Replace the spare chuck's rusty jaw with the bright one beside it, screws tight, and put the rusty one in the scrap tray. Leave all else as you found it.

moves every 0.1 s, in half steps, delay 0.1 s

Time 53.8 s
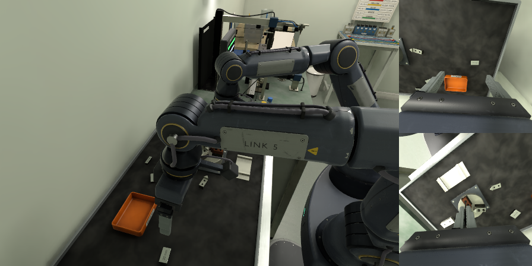C537 R520612395501600500413501451003e597549410 L488605322490599503473500404100e569536296

R502498499500612502500
R504498501500610502500
R504498501500610500500
R502502500500604500500
R502504500500566500500
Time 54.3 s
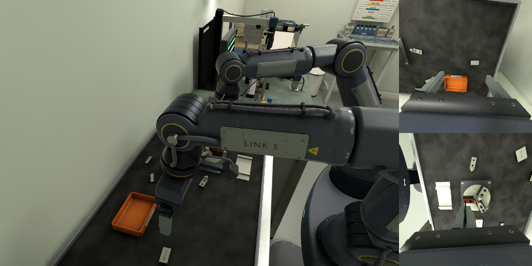C537 R520613395500600500410500544003e598548404 L488605321490599503473500404100e569536296

R504506501
R504504501
hold
hold
R502498500500458500500
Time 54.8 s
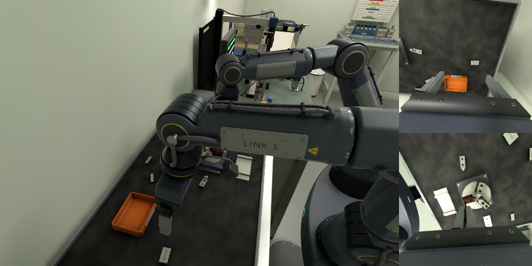C537 R520613395500600500411500545003e598548403 L488605322490599503473500404100e569536296

R504498501500416500500
R504498501500398502500
R504498501500396502500
R502498500500396500500
R502498500500398500500
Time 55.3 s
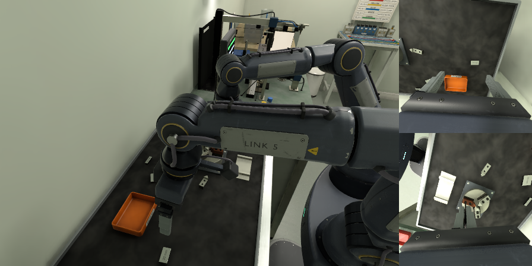C537 R520613395500600500407500464003e597548408 L488604322490599503473500404100e569536296

R502498500500396500500e493512527
R504498501500394500500
R502498500500396500500
R502498500500396500500
R502498500500396502500
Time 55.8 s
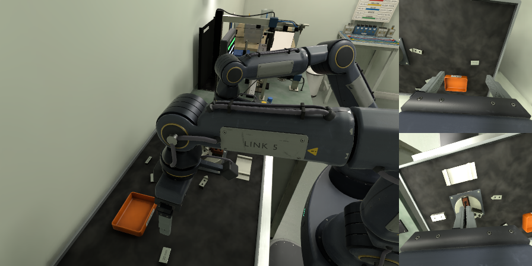C537 R520613395501600500476500403003e596551414 L488604322490599503473500404100e569536296

R504498501498394501500
R502498500500396502500
R502498500500396500500
R502498500500396500500
R502498500500396502500
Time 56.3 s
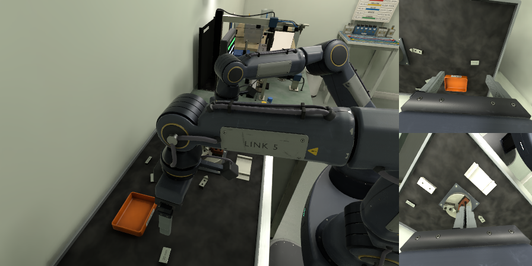C537 R520613395501600500566500424003e595553418 L488605322490599503473500404100e569536296

R502498500500394502500
R502498500500394502500
R502498500500394500500
R502498500500396500500
R502500500500396502500e491516520
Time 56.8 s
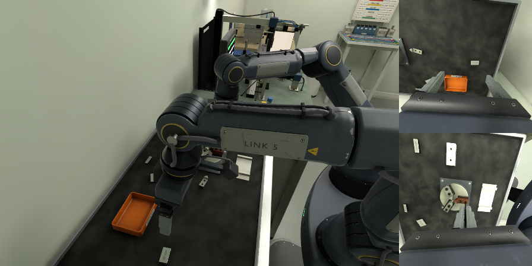C537 R520613395501600500599499511003e593556422 L488605322490599503473500404100e569536296

R504500501500396502500
R502502500500396502500
R502502500500394500500
R502502500500396500500
R504502501500404500500
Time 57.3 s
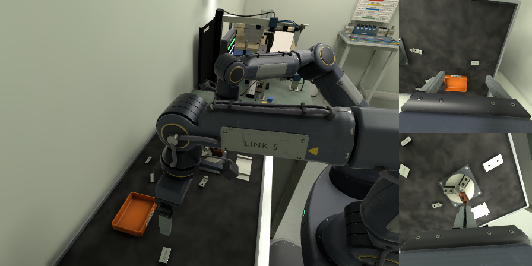C537 R520613395500600500548500588003e592559426 L488605321490599503473500404100e569536296

R504502501500438500500
R502502500500476500500
hold
hold
R504494501
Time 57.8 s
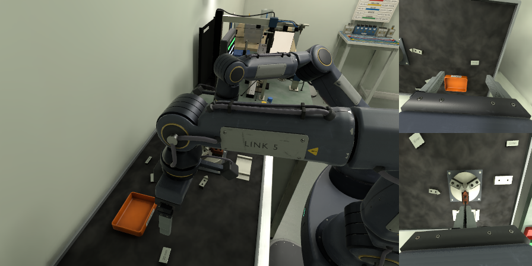C537 R520613395500600500522500598003e591560427 L488605322490599503473500404100e569536296

R504488501500508500500
R502488500500546500500
R500494500500586500500
R500498500500608500500
R501498502500612500500e502494490
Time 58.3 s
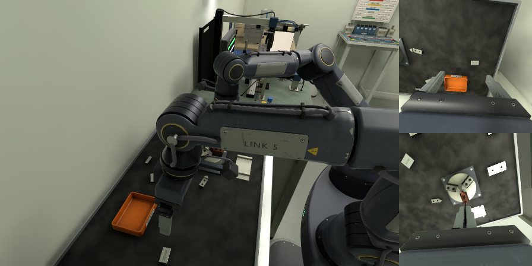C537 R519612395500600500567500574003e592558425 L488605321490599503473500404100e569536296

R501498502500612500500
R501498502500610500500
R500498500500612500500
R500498502500610500500
R501498502500610500500
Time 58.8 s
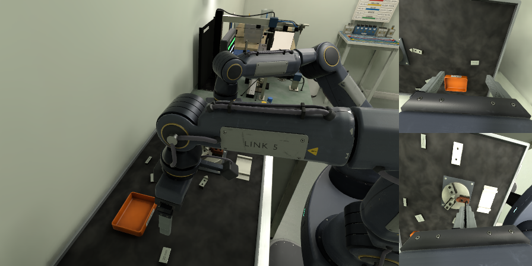C537 R519612395500600500598500482003e593556421 L488604321490599503473500404100e569536296

R501498502500612500500
R502500500500612500500
R500498500500610500500
R500498500500610500500
R500498502500612500500
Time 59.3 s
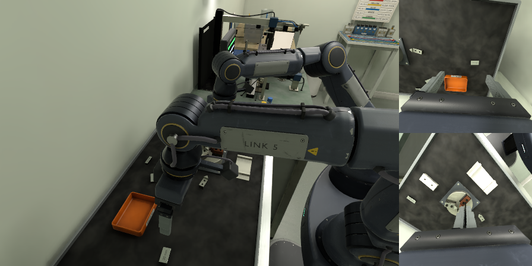C537 R518612395500600500536500407003e594553416 L488605322490599503473500404100e569536296

R501498502500610502500
R502498500500612502500e501494488
R500498500500610500500
R500500502500614500500
R500498500500610500500
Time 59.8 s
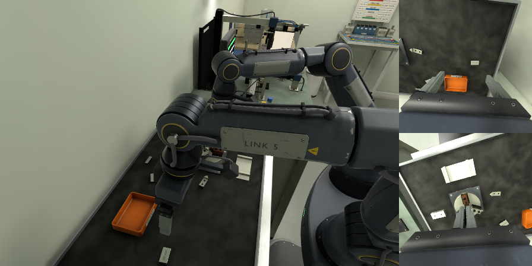C537 R517612395500600500439500421003e594552411 L488605322490599503473500404100e569536296

R500498500500610500500
R500498500500610500500
R500500502500610502500
R500498502500612502500
R501498502500612500500
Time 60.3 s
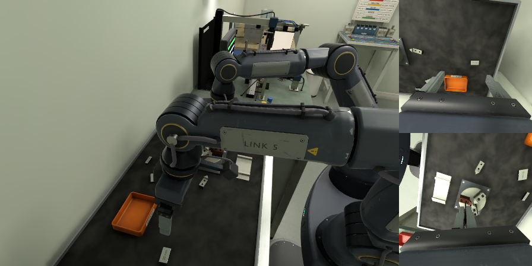C537 R516612396500600500401500510003e595551406 L488605322490599503473500404100e569536296

R501498502500610500500
R500500502500602500500
R500502502500564500500
R502506500500524500500
R504508501
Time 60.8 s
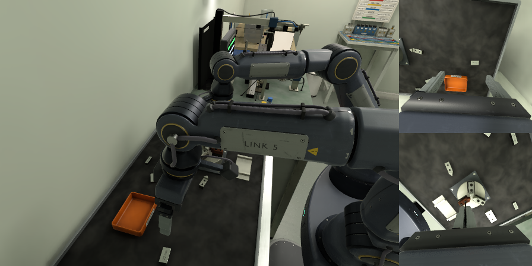C537 R516613396500600500430500571003e594551402 L488605322490599503473500404100e569536296

R504508501
R504506501
hold
hold
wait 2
R502498500500456502500
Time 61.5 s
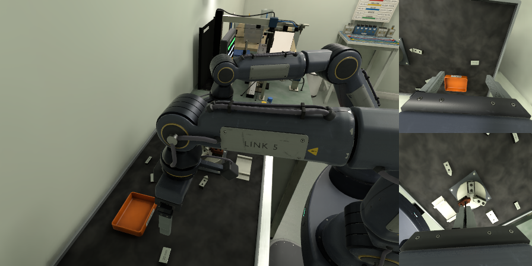C537 R516614396500600500430500571003e594551402 L488605322490599503473500404100e569536296

R502498500500412502500
R502498500500392500500
R504498501500390500500
R504498501500390500500e497506528
R504498501500390500500
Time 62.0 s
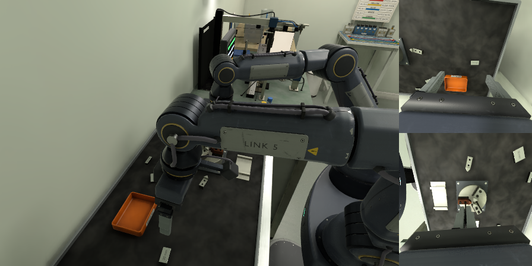C537 R516614396500600501401500488003e594552407 L488605321490599503473501404100e569536296

R504498501498392500500
R504498501498390500500
R504498501500392500500
R504498501500392500500
R502498500500392500500
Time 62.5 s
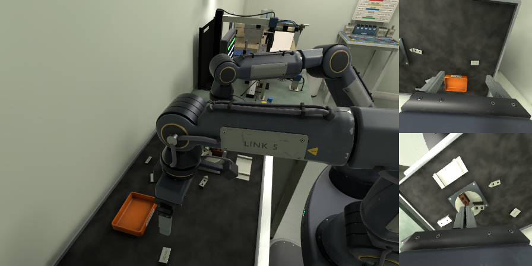C537 R516614396500600500448500415003e593553413 L488605322490599503473500404100e569536296

R502498500500392500500
R502498500500392502500
R504498501500392502500
R502498500500388502500
R502498500500390500500
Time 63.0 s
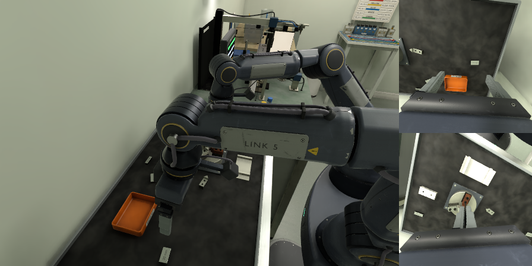C537 R516614396500600500543500410003e592555417 L488604322490599503473500404100e569536296

R502498500500390500500
R502498500500392502500
R502498500500390502500e493514521
R502498500500392500500
R502498500500390500500
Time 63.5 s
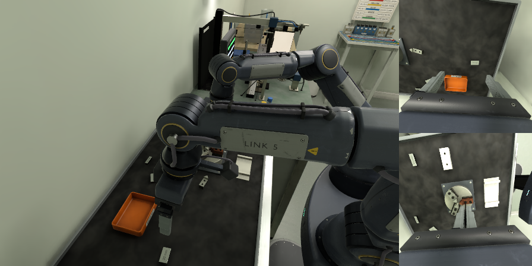C537 R516614396500600500599500489003e590558421 L488604322490599503473500404100e569536296

R502498500500392502500
R502500500498392501500
R502500500500390502500
R502502500500392500500
R502502500500390500500
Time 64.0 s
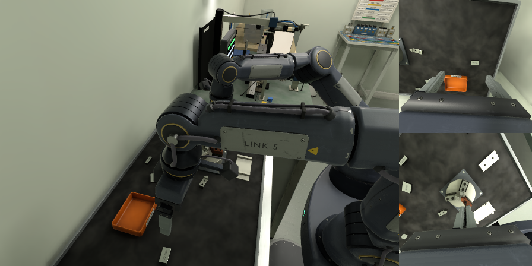C537 R516614396500600500564500577003e589561424 L488604322490599503473500404100e569536296

R502502500500390500500
R502502500500396502500
R502502500500434502500e495514513
hold
hold
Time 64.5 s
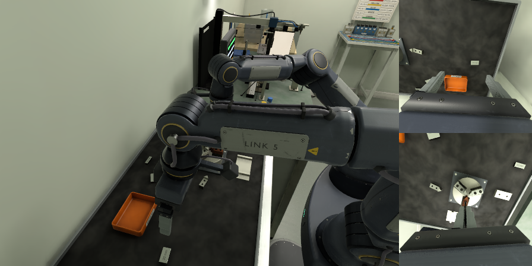C537 R516614396500600500489500599003e588564426 L488605322490599503473500404100e569536296

hold
R502496500
R502490500500508500500
R502488500500546500500
R504490501500588502500
R504496501500608502500
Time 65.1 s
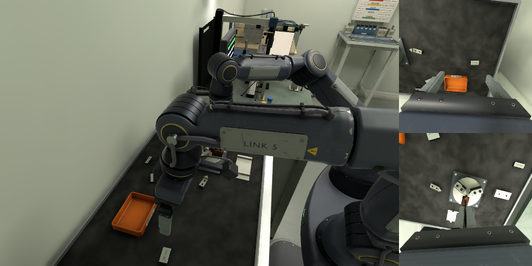C537 R516613396500600500512500599003e588562425 L488605322490599503473500404100e569536296

R504498501500610500500
R504500501500610500500
R504500501500610500500
R504498501500612500500
R502496500500610500500
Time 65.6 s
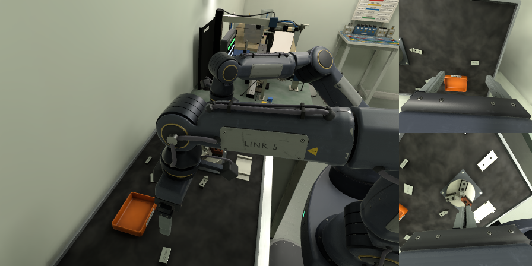C537 R516613396500600500591500542003e590559422 L488605321490599503473500404100e569536296

R504498501500610500500
R504498501500612500500e502494492
R504498499500612500500
R504500501500612500500
R504500501500610500500
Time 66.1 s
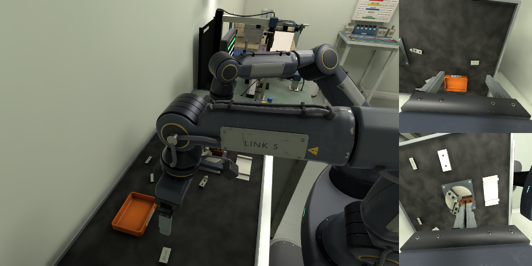C537 R516612396500600500584500446003e591556419 L488604322490599503473500404100e569536296

R504498501500614502500
R502496500500612502500
R502498500498612500500
R502498499498610500500
R504498501500612500500
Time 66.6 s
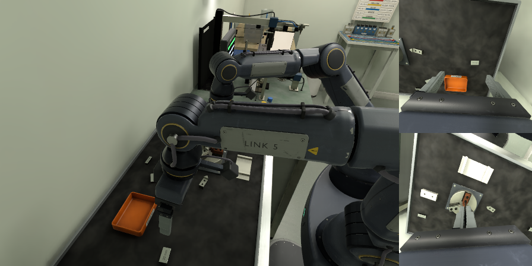C537 R516613396500600500496500400003e593554414 L488605321490599503473500404100e569536296

R504498501500612500500
R504500501500612500500
R502498499500612500500
R502498500500612500500
R502498500500612500500
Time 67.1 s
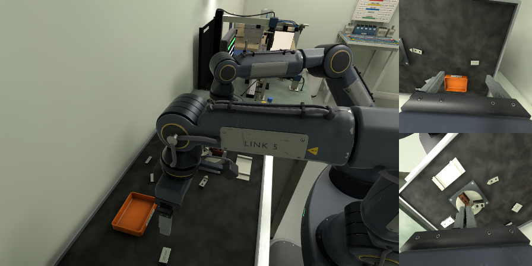C537 R516612396500600500413500451003e594552409 L488605322490599503473500404100e569536296

R504500501500610500500e502500486
R504500501500612502500
R504500501500604502500
R502502500500566500500
R502506500500526500500
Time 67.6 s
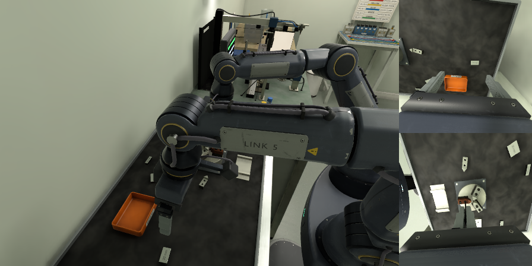C537 R516613396500600500410500544003e594551405 L488604322490599503473500404100e569536296

hold
R504504501500500500500
hold
hold
R502498500500454500500
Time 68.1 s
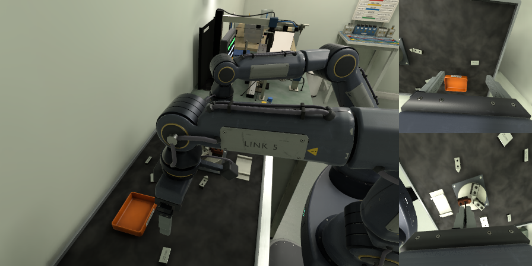C537 R516614396500600500412500548003e594551405 L488605322490599503473500404100e569536296

R502498500500408500500
R504498501500390502500
R504498501500390502500
R504498501500390500500
R502498500500388500500
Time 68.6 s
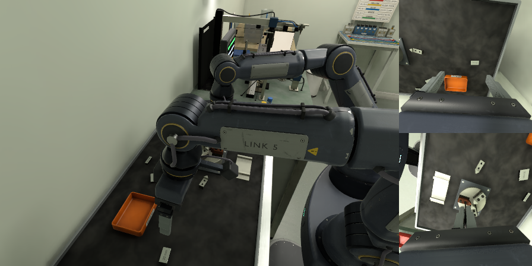C537 R516614396500600500409500459003e594552409 L488605322490599503473500404100e569536296

R502498500500386500500
R502498500500390500500
R502498500500388502500
R504498501500390502500e495510526
R502498500500388502500
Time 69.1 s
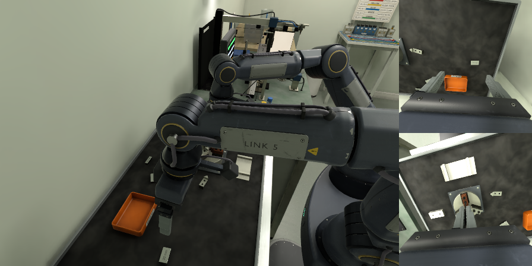C537 R516614396500600500478500402003e593554414 L488604322490599503473500404100e569536296

R502498500500388500500
R502498500500388500500
R502498500500388502500
R502498500500386502500
R502498500500386502500
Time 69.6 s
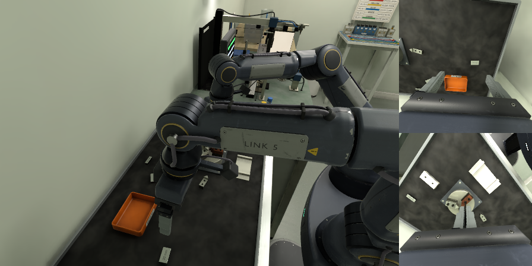C537 R516614396500600500572500431003e591557419 L488604322490599503473500404100e569536296

R502498500500390500500
R502498500500388500500
R502498500500388502500
R502498500498386501500
R502500500500388500500
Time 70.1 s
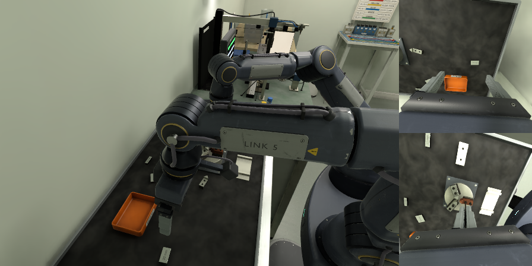C537 R516614396500600500597500524003e590559422 L488605322490599503473500404100e569536296

R502500500500386500500e491518518
R502502500500390502500
R502502500498388501500
R502502500500388500500
R502502500500396500500
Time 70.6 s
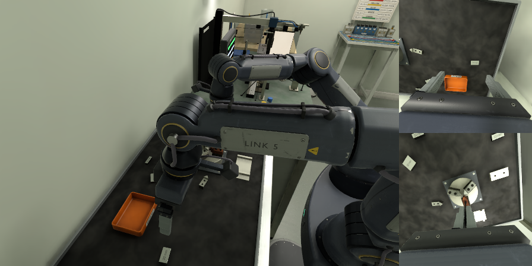C537 R516614396500600500528500596003e588563426 L488604322490599503473500404100e569536296

R502502500500434500500
hold
R504502501500496502500
hold
hold
